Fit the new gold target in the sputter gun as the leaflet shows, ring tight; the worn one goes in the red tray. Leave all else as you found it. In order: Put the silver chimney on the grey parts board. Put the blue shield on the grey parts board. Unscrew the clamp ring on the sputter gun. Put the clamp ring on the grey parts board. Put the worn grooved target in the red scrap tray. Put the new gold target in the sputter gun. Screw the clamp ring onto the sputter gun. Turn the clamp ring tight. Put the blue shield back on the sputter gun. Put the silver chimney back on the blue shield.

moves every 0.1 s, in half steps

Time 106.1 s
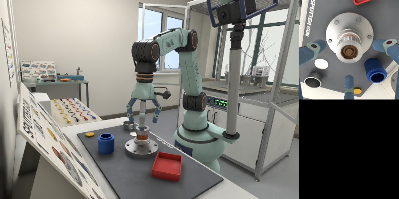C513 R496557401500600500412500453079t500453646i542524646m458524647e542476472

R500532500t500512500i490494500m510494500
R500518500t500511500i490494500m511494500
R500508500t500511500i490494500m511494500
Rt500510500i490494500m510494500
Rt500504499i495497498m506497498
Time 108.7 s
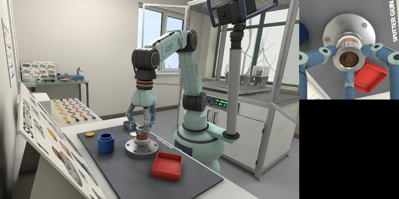C513 R496562401500600500598500482045t500470645i527515646m474516646e541477472

R500498500500390500500
R500498500500392500500
R500498500500408500500
R500498500500430500500
R500498500500460500500
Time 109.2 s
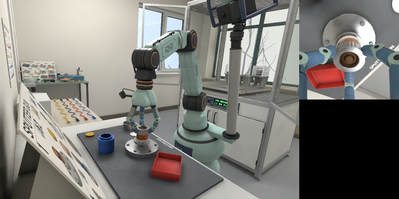C513 R496562401500600500577501564045t500470645i526515646m473516646e542476472

hold
Rm523484488
hold
Rt500515495i482489492m518488492
R500498500502502500500t500505499i494496498m506496498
R500498500502506500500t500499500i501501500m499501500
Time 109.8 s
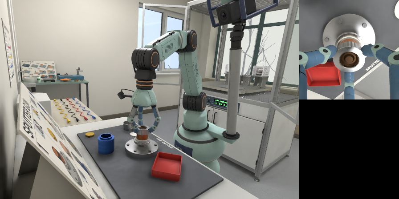C513 R496562401500600500573500569046t500469646i527515646m473516646e541477472

R500500500500516500500t500497500i503502500m498502500
R500500500500530500500t500496500i503502500m496502500
R500500500500554500500m497501500
R500500500500574500500t500498500i502502500m497501500
R500500500500590500500t500498500i502502500
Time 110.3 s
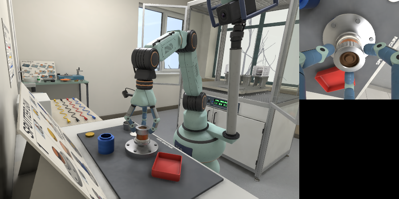C513 R496562401500600500593500535055t500465646i531518646m469518646e541477472

R500500500500600500500t500497500i502501500m498501500
R500500500500604502500t500498501
R500500500500606502500t500498501i501500501
R500500500500604500500
R500500500500604500500
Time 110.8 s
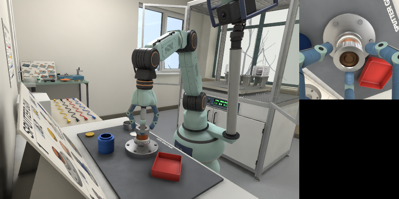C513 R496562401500600500582500443060t500462647i533519647m467519646e541476472

R500500500500604500500
R500500500500606500500
R500500500500604500500
R500500500500606500500
R500500500500606500500
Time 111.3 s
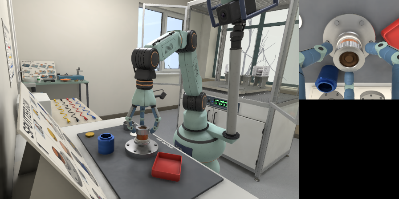C513 R496562401500600500499500400060t500461647i533519647m467519646e541477472

R500500500500606500500
R500500500500606502500
R500500500500606502500
R500500500500606500500
R500500500500606500500
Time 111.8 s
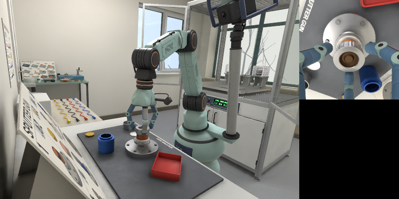C513 R496562401500600500415500447060t500461647i533519647m467519646e541477472

R500500500500604500500
R500500500500606500500
R500500500500606502500
R500500500500604502500
R500500500500606502500
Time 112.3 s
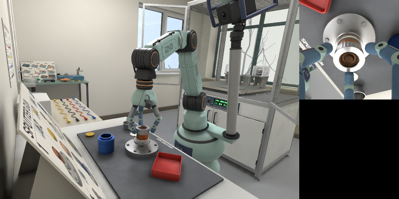C513 R496562401500600500409500541060t500461647i533519647m467519646e541477472

R500500500500604500500
R500500500500604500500
R500500500500602502500
R500500500500588502500
R500500500500568500500
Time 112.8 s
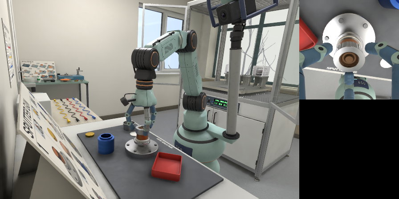C513 R496562401500600500478500598060t500461647i533519647m467519646e541477472

R500500500500538500500
hold
R500500500500502500500
hold
Rt500506500i494497500m504497501
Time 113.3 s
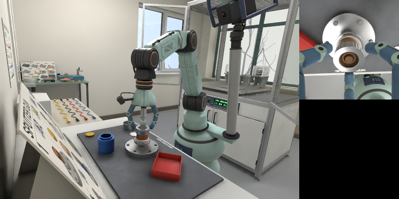C513 R496562401500600500496500600060t500462647i533519647m467519646e541477471

R500500500500498500500t500512500i490494500m509494501
R500500500500494500500m510494501
R500500500500490500500t500505499i493496498m506497498
R500500500500486500500t500512495i484490493m515492493
R500500500500470500500t500520491i475485486m524486487
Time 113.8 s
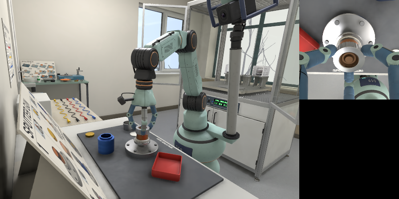C513 R496562401500600500486500599046t500469647i526515647m472516647e541477471

R502500500500450500500t500521491i475485486m525486487
R502498500500422500500i475485486m525486487
R500498502500402500500
R500498502500394498500m525485487
R500498502500392498500
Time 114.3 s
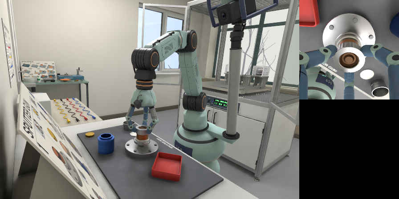C513 R496562401500600500418500558045t500469646i526515646m473516646e541477472

R500498502500390498500
R500498502500388500500
R500498502500390500500
R500498502500390498500
R500498500500390498500
